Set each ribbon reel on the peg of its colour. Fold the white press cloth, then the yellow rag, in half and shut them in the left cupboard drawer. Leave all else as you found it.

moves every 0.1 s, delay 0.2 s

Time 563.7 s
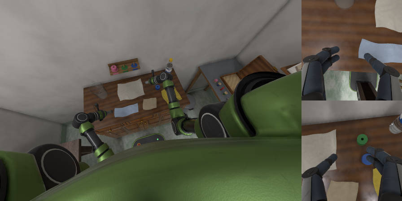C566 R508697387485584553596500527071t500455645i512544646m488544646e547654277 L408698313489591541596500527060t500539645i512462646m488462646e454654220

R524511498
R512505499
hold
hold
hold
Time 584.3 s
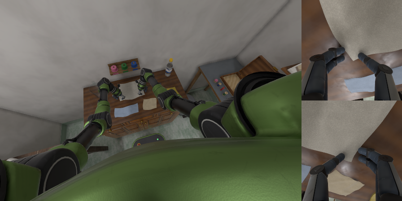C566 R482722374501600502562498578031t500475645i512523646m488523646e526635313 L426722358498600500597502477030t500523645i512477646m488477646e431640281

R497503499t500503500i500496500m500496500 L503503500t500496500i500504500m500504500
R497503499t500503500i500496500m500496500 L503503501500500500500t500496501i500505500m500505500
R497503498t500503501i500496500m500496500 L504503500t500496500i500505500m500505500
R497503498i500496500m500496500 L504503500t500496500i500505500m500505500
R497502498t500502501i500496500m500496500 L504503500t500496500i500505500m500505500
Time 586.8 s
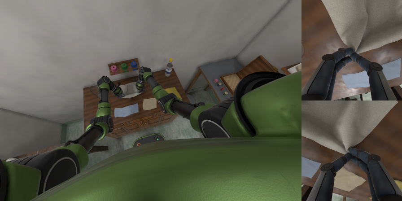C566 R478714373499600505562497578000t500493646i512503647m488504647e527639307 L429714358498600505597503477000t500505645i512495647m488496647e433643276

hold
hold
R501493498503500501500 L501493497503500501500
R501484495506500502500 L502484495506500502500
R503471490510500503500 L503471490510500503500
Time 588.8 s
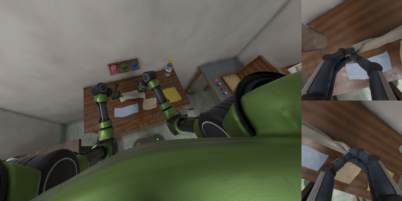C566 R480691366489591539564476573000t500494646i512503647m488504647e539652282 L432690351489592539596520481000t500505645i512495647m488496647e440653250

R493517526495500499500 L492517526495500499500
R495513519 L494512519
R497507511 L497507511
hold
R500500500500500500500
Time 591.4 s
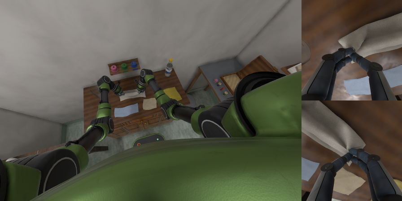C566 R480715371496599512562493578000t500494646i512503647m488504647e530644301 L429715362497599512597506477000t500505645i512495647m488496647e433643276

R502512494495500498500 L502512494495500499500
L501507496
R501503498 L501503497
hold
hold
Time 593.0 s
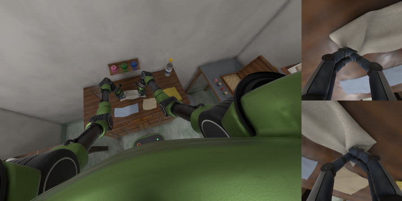C566 R481721367499600504562498578000t500493645i512504646m488504647e529642304 L430721358499600503597502477000t500505644i512494646m488495646e433641279

Rt500488501i500513501m500513501 Lt500512501i500488501m500488501
Rt500496500i500507500m500506500 Li500495500
Lt500500501i500499500m500499500
R501499499t500501500 L500499499t500499500
R503499500 L498499498
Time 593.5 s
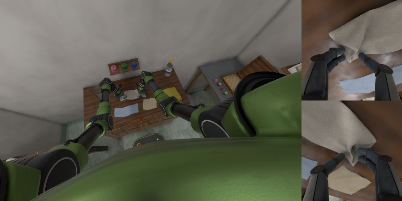C566 R481721367499600504562498578031t500475645i512523646m488523647e529642304 L430721358499600503597502477031t500525646i512477646m488477647e433641279

R504499500 L497499498
R505499500 L496499497
R505499500 L495499497
R506499501 L495499497
R506499501 L495499498
R506499501 L496499498
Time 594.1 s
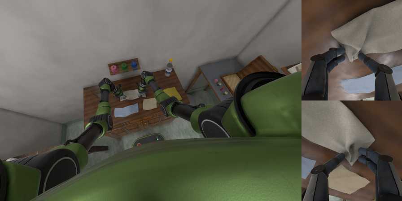C566 R482721368499600504562498578030t500476645i512523646m488523647e530642304 L428721358499600503597502477030t500524645i512477646m488477647e432641279

L497499498
R503499500 L498499498
R502496499 L499497498
R502492499501500501500 L500492498501500500500
R502483498504500501500 L500483497504500501500
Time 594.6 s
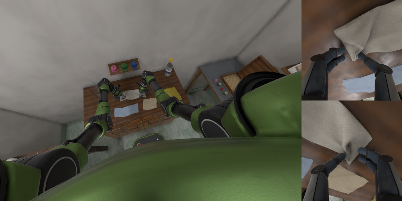C566 R484721368499600504562498578030t500476645i512523646m488523647e530642304 L427721357499600503597502477030t500524645i512477646m488477647e432641279

R502471496508500502500 L501472496508500502500
R505464494511502503500 L499464489511499503500
R509462494512506504500 L497460479514496503500
R515468497511512505500t500496500i500504500m500504500 L491463464515492502500t500509500i500491500m500491500
R521478503507519505500 L483469450516486500500t500515500i500485500m500485500
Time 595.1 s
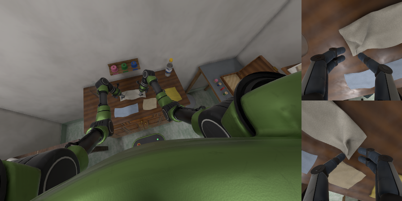C566 R485711367496599514564492576030t500476645i512523646m488523647e535648294 L427711355496599514597507478030t500524645i512477646m488477647e434647267

R527489510503526505500i500503500 L476477437515481498500t500514500
R531496516500531506500 L471482429514478497500
R533500519498534506500 L469486425513476496500
R534502520498535506500 L469487427512476495500
R535503520498535506500 L473489435511479496500
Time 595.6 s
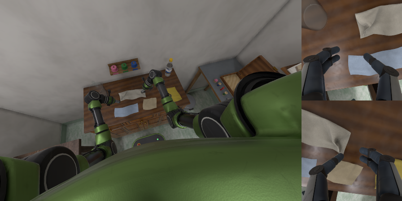C566 R495706372496598520587494549038t500472645i512527646m488527647e541651288 L417701333493594532600506504059t500539645i512462646m488462647e442655236

R535503520498535505500 L479492449508483497500
R535503520497535505500 L486495466505489498500
R535503520497536506500 L493497482503494499500
R535503520497536506500 L496499492
R534503520498535506500
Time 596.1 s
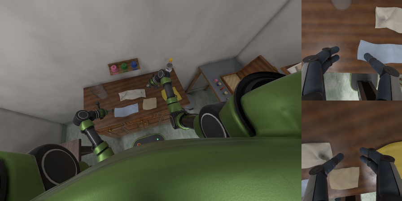C566 R509707381497598518600502503038t500472645i512527646m488527647e545652287 L408698314489591541597500525060t500539645i512462646m488462647e452654221

R534502520498535505500
R535502520498535505500
R535502520498535505500
R535503520498535506500
R535503520498536506500
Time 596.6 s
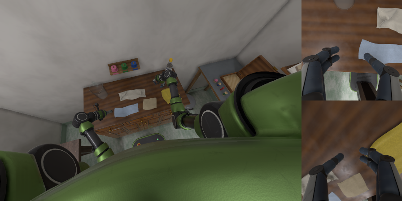C566 R523708389497599515589509455038t500472645i512527646m488527647e548652287 L408698313489591541597500526060t500539645i512462646m488462647e453654221

R534503520497536506500
R534502520497535505500
R532502519498533505500
R528502516498529504500
R522501513499522503500
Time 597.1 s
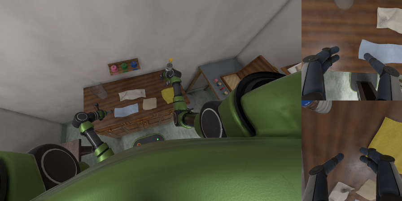C566 R536710397496599512556512418038t500472645i512527646m488527647e550651290 L408698313489591541597500526060t500539645i512462646m488462647e453654220

R515500508499515502500
hold
hold
hold
hold
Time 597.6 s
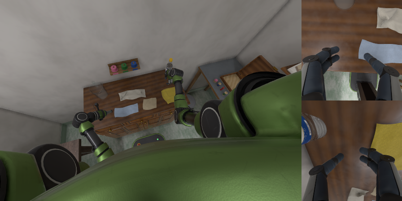C566 R542710401495599511538512408038t500472645i512527646m488527647e550650292 L408698313489591541597500526060t500539645i512462646m488462647e453654220

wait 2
B499500500
B490500500
B475501500
B461501500
L502496492 B453501501
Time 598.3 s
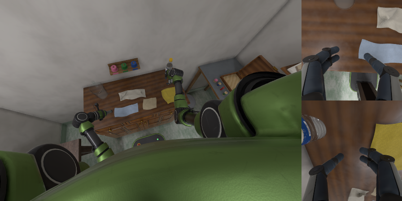C566 R543711399495599511537512408038t500472645i512527646m488527647e552650287 L408698312489591540597500526060t500539645i512462646m488462647e454654216

B453501501
B462501500
B478500500
hold
hold
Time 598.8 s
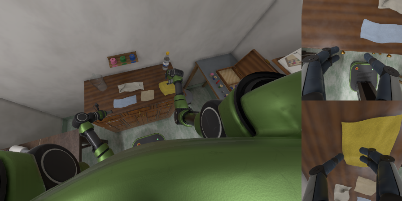C565 R542709403495599512537513408038t500472645i512527646m488527647e549650296 L408697315489590542596500526060t500539645i512462646m488462647e452654224

hold
hold
hold
hold
hold
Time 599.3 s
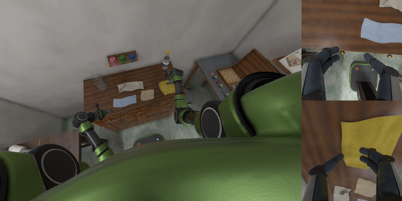C566 R543711400495599511537512408038t500472645i512527646m488527647e551650289 L408698312489591540597500526060t500539645i512462646m488462647e454654218

hold
hold
hold
hold
hold
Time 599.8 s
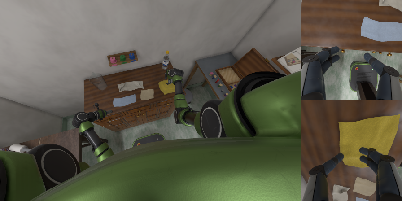C566 R542710401495599511537512408038t500472645i512527646m488527647e550650292 L408698313489591541597500526060t500539645i512462646m488462647e453654220

hold
R498499504 L500507492498500499500t500497500i500503500m500503500
R496501511 L498518486496500499500t500495500i500510500m500505500
R493506518498499499500 L496535474493500498500
R492512521496499498500 L494550465492500498500t500495500i500505500m500505500
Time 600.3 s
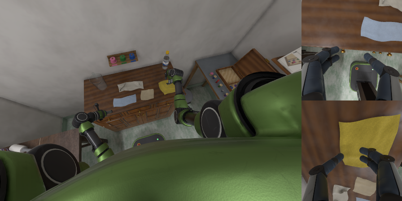C566 R542710402495599511537512408038t500472645i512527646m488527647e550650294 L408699313489591540597500526058t500538645i512463646m488463647e453654221

R493518518494499497500 L490562463498500499500t500495500i500503500m500505500
R495523514493499497500 L488570467507500501500t500495500m500505500
R497523508494500497500 L486573475517499505500i500503500m500502500
R498521503495500498500t500504500i500496500m500496500 L487572483524499507500t500490498i500509499m500507499
R499516500497500498500t500505500i500495500m500495500 L489559488524499508500t500497500i500502500m500503500
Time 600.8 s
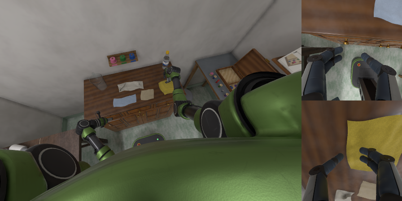C566 R540717408498600504539505408038t500472645i512527646m488527647e549644306 L404721300491592539597499526043t500530645i512471646m488470647e458653220

R500511499498500499500t500505500m500495500 L492544491519499507500t500501500i500499500m500501500
Rt500505500i500495500m500495500 L495525494512499505500t500504501
R500503499t500505500m500495500 L498512497506499503500
Rt500505500i500496500m500495500
Rt500505500i500496500m500495500
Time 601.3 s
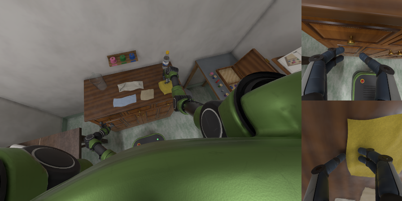C566 R540722409500600500539500408027t500478645i512522646m488522646e549642310 L401740297484577561596499527038t500528645i512473646m488473646e459654224

Rt500505500i500496500m500496500
Rt500505500i500496500m500496500
Rt500505500i500496501m500496501
Rt500505500
Rt500505500i500496501m500496501
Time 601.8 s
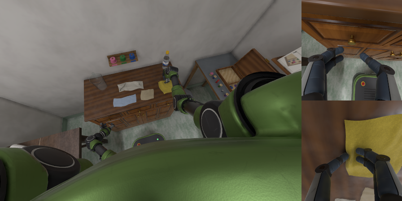C566 R539722409500600500539500408014t500485646i512517646m488516646e549642310 L400741297483576562596500527039t500529645i512473646m488472646e459654224

Rt500505500i500495500m500495500
Rt500505500i500495500m500494500
Rt500505500i500495500m500494500
Rt500506500i500495500m500494500
Rt500507500i500494500m500499500
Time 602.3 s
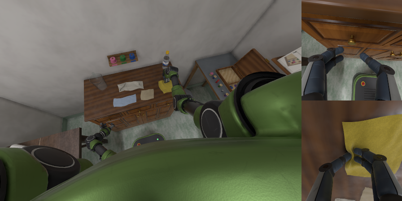C566 R539722410500600500539500408003t500491646i512512647m488511647e549642310 L401741297483577562596500527039t500529645i512473646m488472646e459654224

R501499496502500501500t500502499
R503494493505500502500t500509495i500494497m500493497
R505487488510500505500t500519490i500486494m500484494
R507478483515500507500t500527484i500480490m500478490
R510474476520500509500t500528482i500478489m500478489
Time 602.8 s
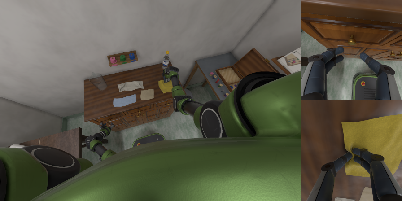C566 R540721408499600503539503408000t500494646i512510647m488509647e549644305 L401741297483577562596500527039t500529645i512473646m488472646e459654224

R511475472524500510500
R513479468526500511500
R513483467527500511500t500527483
R514488467528500512500
R514494467528500512500
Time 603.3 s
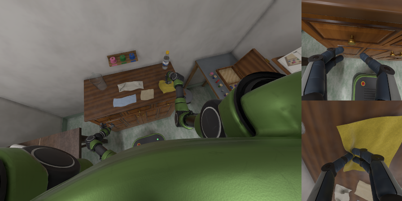C566 R543712400486594531537534413000t500495646i512509646m488508646e551654279 L400741297483576562596500527039t500529645i512473646m488472646e459654224

R515501466528501512500
R516508467528501512500
R516512468526502511500i500480490 L500500499
R516515471525502510500
R514516474521502508500
